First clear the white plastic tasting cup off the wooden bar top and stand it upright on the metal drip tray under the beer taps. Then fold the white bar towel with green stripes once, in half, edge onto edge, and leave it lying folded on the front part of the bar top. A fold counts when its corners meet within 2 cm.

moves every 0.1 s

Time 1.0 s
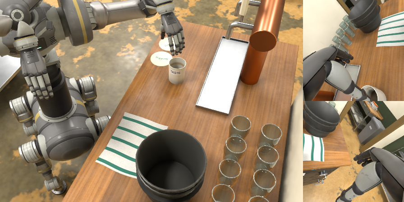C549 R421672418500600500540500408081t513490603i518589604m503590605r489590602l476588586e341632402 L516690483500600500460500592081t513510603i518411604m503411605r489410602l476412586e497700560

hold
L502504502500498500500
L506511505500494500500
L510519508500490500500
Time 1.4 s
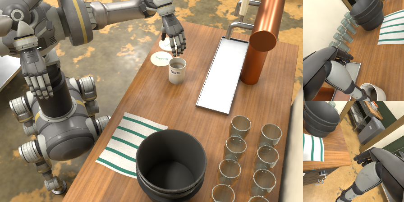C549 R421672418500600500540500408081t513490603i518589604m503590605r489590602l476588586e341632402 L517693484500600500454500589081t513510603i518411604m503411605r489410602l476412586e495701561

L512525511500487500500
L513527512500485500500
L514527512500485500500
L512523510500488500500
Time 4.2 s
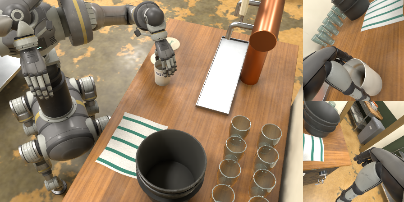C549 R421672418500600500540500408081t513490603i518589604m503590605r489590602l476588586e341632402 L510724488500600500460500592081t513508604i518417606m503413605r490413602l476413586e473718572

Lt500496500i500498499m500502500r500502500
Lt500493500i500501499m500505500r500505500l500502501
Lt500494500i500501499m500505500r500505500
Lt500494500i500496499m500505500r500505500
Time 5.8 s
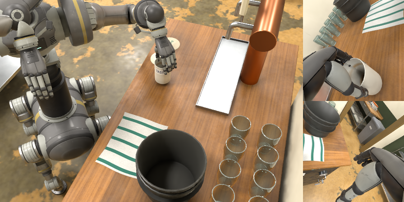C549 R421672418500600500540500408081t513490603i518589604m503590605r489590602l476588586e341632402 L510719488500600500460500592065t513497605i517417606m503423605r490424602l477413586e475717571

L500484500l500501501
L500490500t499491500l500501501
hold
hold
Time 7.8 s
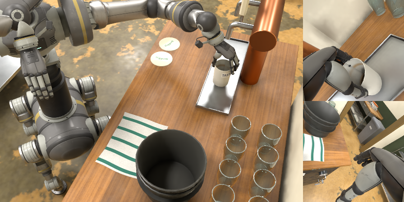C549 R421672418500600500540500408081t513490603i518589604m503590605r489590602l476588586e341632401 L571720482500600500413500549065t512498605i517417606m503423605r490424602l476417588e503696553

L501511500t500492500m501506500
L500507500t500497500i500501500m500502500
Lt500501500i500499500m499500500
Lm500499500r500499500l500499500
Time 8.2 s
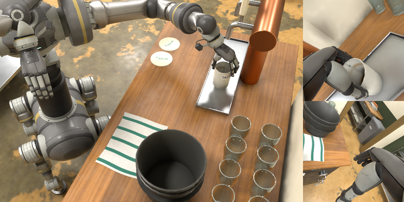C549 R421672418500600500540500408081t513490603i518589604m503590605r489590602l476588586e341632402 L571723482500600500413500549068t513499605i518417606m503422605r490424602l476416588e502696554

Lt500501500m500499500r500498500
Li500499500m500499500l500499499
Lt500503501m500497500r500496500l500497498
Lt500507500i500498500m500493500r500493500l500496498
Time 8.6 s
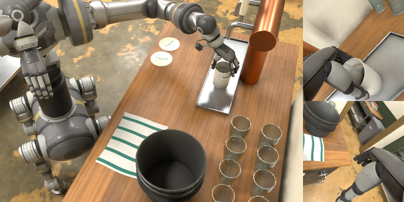C549 R421672418500600500540500408081t513490603i518589604m503590605r489590602l476588586e341632402 L571723482500600500413500549073t512503605i518415606m503419606r490421602l477417588e502696554

Lt500507499i500497499m500492500r500491500
Lt500506499i500496499r500493500
R503503498500499500500t500501500i500499500r500498500l500499501 L500492500t500503499
R508508494500496500500t500509502i500495501m500497500r500495500l500496502 L500479500t500499500i500501500r500500499
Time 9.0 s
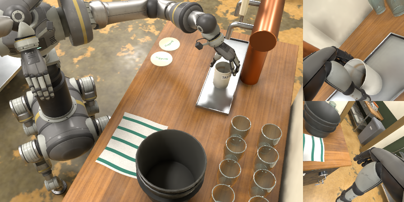C549 R422673417500600500541500409081t513491604i518588605m503589605r489588602l476587586e342633401 L571720482500600500413500549081t512509604i518412605m503413606r490413602l477413586e502696553

R513514489500493500500t500501500i500499500m500498500r500499500l500499500 L494469497t500497501i500501500r500502500l500502501
R518519485500491500500t500502501i500498501m500496500r500497500l500498501 L486465492500499501500i500501500r500501500l500501500
R521522483500490500500t500503500i500495500m500495500r500495500l500497502 L474475486t500495501i500501500m501503500r500503500l500502501
R522523483500489500500t500506500m500495500r500495500l500494503 L463492480501498502500t500495500i500501499m501505500r500505500e501495500
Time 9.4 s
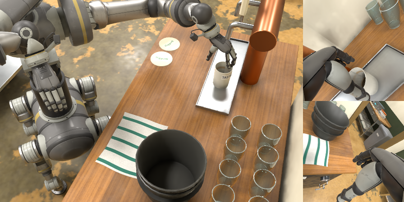C549 R431682411499600500554501416074t513496605i518582606m503584605r490583602l476583588e345640397 L562708477499600500412499548075t513504605i517419607m503414605r490416602l477415587e504694552

R522523483500488500500i500496500m500495500r500495500l501494503 L457503477502498502500i500503499m500508500r500505500l500504502e501494501
R522523482500489499500t500504500i500496500m500495500r500495500l500498501 L455506476501499502500t500497500i500505499m500505500r500506500l500506503
R523524482500489499500t500505500i500495500m500495500r500495500l500497501 L454507476501498503500t500496500m500505500r500506500l500506503
R523523482499489500500t500506500m500495500r500495500l500496501 L455505476501498503500t500496500i500500499m500505500r500506500l500506503
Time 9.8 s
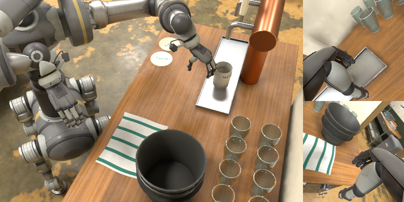C549 R441692403499600500568501427062t513502604i518576605m503578605r490577602l477578591e349649393 L542711466496600502411495545063t513499605i517425606m504422605r490423602l477421590e505691550

R522523483499489500500t500505500i500495500m500495500r500495500 L455505477501498502500i500502500m500505500r500506500l500505502
R522523483500489499500t500505500i500495500m500495500r500495500l500496501 L455506476501498502500t500497500i500503500m500505500r500505500l500504501
R522524482500489499500t500505500i500495500m500495500r500495500l500496501e510517496 L455506476501499503500t500497500m500505500r500504500l500505500
R522524482500488500500t500504500i500498500m500499500l500496500 L455505476501499503500t500497500i500503500m500505500r500503500
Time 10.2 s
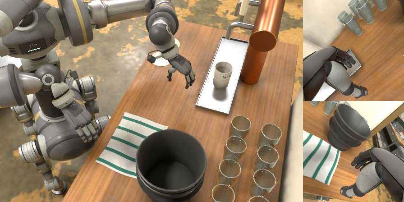C549 R451702396500600500580500439050t513508604i518571605m503572605r490571602l477572592e354657391 L522713456493600504410492543055t513495605i517427606m504428605r490429602l477428592e509685544

R523523483500488500500t501516499i500492500m500496500l500498500 L456505477501498503500t500497500i500503500m500504500
R522523483500489499500t500501500i500498500m500498500 L456506476501498502500t500497500i500503500
R521523483500490499500t500505500i500496500m500497500 L455506476501498502500t500497500i500503500
R520521484500490500500t499493500i500502500m500499500 L455505476501498503500t500495500m500502500
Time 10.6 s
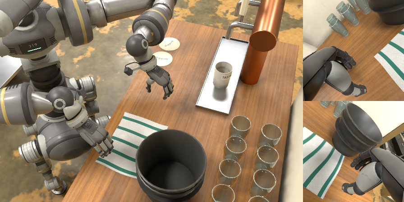C549 R461713389500600500589500454040t513515604i517566605m504569605r490570602l477571592e360665390 L503716445490599505409488540049t513492605i517431606m504431606r490431602l477429591e514671529

R517517487500492500500i500502500 L462504480t501484498i500507499m500505499e503476462
R512512491500494500500 L471504485500499502500t500499500i501500500m500499500e501484470
R507507495t500498500 L483503492m500498500
R503502498499499499500 L494500496i500497500
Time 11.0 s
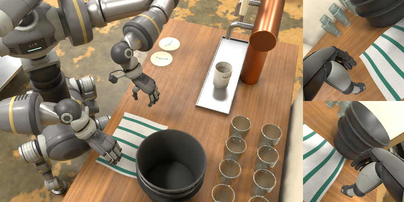C549 R466717385500600500592500461046t512510604i518569605m504569605r490570602l477571592e365670391 L492717439488599506409486539044t513488605i518432606m504432605r490431602l477429591e515662516

R500500500
R499500501500500500500
hold
hold
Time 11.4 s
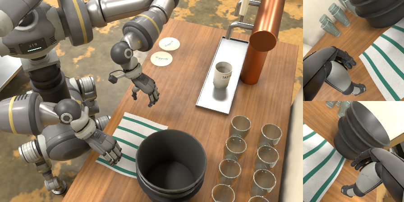C549 R466717385500600500592500461046t512510604i518569605m504569605r490570602l477571592e365670391 L492717439487599505409486539046t513490605i517431605m504431605r490431602l477429591e515662515

R503507501 L500507498499500498500
R507518502 L500518494498500496500
R510529503 L500529491498500494500
R511535504 L500534489497500492500
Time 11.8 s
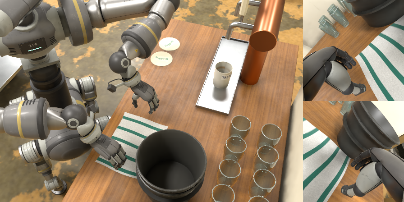C549 R469727386500600500592500461046t512510604i518569605m504569605r490570602l477571592e368674391 L492727436495600503408494539046t513490605i517431605m504431605r490431602l477429591e515662511

R510534503 L500534491497500493500
R509529501 L500530495497500496500e500510484
R507523500 L500523498e501510491
R504516500 L500516500
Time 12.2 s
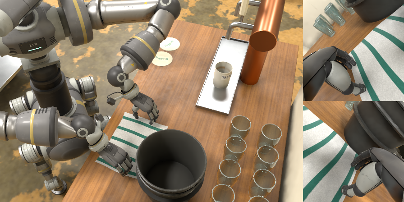C549 R472739387500600500592500461046t512510604i518569605m504569605r490570602l477571592e372681393 L492739434500600500408500539046t513490605i517431605m504431605r490431602l477429591e515665503

R501512499 L500511500
R500508499 L500508500
R499506501 L500506500
L500506500
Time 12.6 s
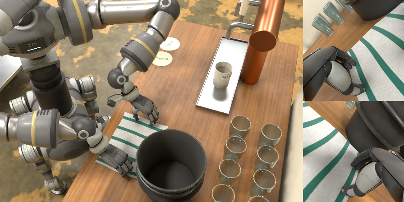C549 R472740387501600499592499461046t511510604i517569605m503569605r490570602l477571592e373683393 L492740434500600499408500539046t512490605i517431605m503431605r490431602l477429591e515666502

Rt501501500l500499500 L500506500501500500500t501500500l500502500
Rt501504500i500496500m500496500r500496500l500496500 Lt501496500i500504500m500504500r500504500l500505500
Rt501507500i500493500m500493500r500493500l500493500 Lt501493500i500507500m500507500r500507500l500508500
Rt501511500i500489500m500490500r500490500l500491500 Lt501489500i500511500m500510500r500510500
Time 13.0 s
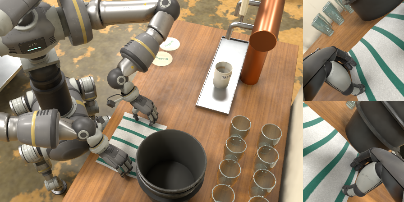C549 R472740387501600500592499461040t511512604i517565605m503565605r490565602l477565592e373683393 L492740433500600500408500539041t511489605i517434605m503436605r490436602l477436591e515666501

R500506499t501512500i500489500m500489500r500490500l500495500 Lt501488500i500511500m500511500r500510500l500506500
Rt501510500i500495500m500495500r500495500l500495500 Lt501501500i500505500m500504500r500505500l500506500
R500506499t501504500i500495500m500496500r500496500l500495500 Li500505500m500504500r500503500
Rt501504500 Lt502488498i500507499r500505500l500506500
